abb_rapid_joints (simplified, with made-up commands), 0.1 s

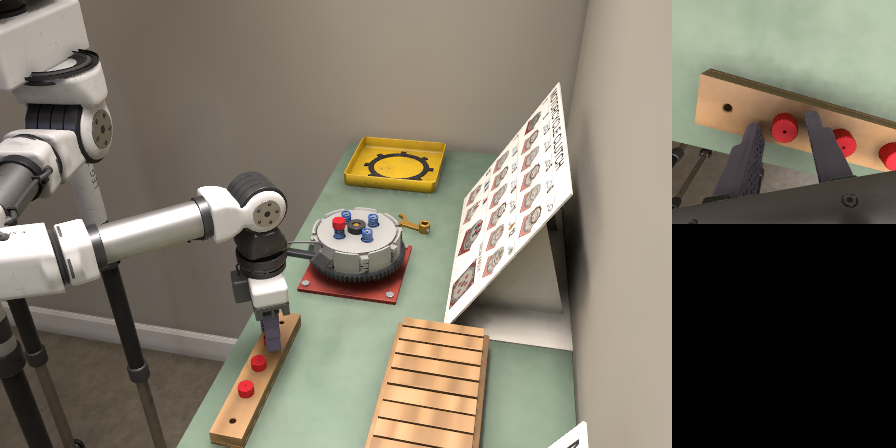R joints 84 88 -92 128 -93 89 14, 598 -131 42, 0 0 -100, 50 -87 0, 36. Torso joints 643. Base. Camera 895 -813 685, -23 82 -53, 97 25 -3
MoveAbsJ [83.9,88.3,-92.2,127.5,-92.6,89.2,13.9], v10, fine, tool0;
g_MoveTo 36.1;
Set_torso [643.1];
Set_base [0.0,0.0,0.0];

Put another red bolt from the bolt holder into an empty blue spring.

MoveAbsJ [84.0,87.8,-93.2,127.4,-93.6,88.7,13.7], v60, fine, tool0;
g_MoveTo 0.1;
